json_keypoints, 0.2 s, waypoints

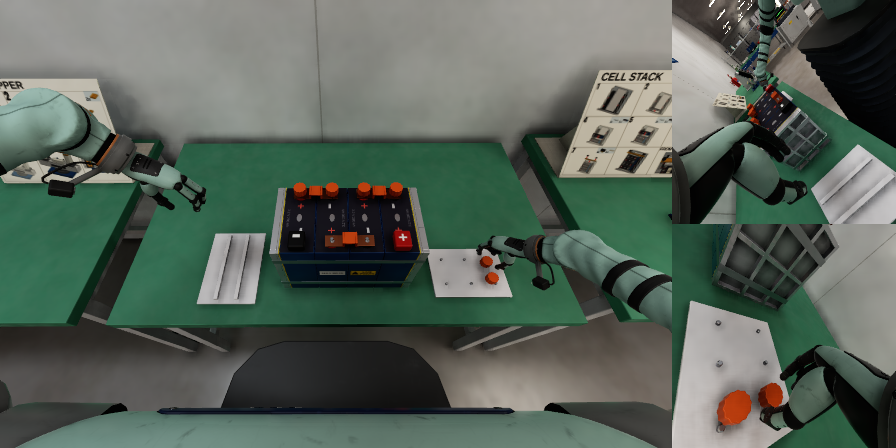R 404 -407 42, 0 0 -100, 77 64 0, 26, tips 12 12 104, 13 66 105, 6 36 62. L 404 293 282, 0 0 -100, -1 100 0, 38, tips 13 -14 104, 18 -65 105, 3 -65 105. Base. Head 0 54. Camera 89 0 705, 54 0 -84, 0 -100 0
{"right": {"points": [404.3, -407.9, 162.0, 386.2, -422.3, 42.0, 421.7, -392.6, 42.0], "thumb": [12.1, 12.2, 104.4], "index": [13.2, 66.1, 105.5], "middle": [5.7, 36.1, 62.4]}, "left": {"points": [404.6, 293.2, 401.8, 403.7, 322.1, 281.8, 404.4, 264.3, 281.8], "thumb": [12.6, -14.2, 104.3], "index": [17.7, -64.6, 105.5], "middle": [3.1, -64.6, 105.1]}, "base": [0.0, 0.0, 0.000], "head": [-0.001, 0.950]}

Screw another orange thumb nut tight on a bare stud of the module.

{"right": {"points": [404.1, -407.7, 149.4, 386.2, -422.6, 29.4, 421.7, -392.9, 29.4], "thumb": [12.3, 12.2, 104.3], "middle": [5.7, 36.1, 62.5]}, "left": {"points": [404.4, 293.0, 401.9, 403.6, 322.1, 281.9, 404.3, 264.0, 281.9], "thumb": [12.7, -13.9, 104.3], "index": [17.7, -64.6, 105.4], "middle": [3.1, -64.3, 105.1]}, "base": [0.0, 0.1, 0.000]}
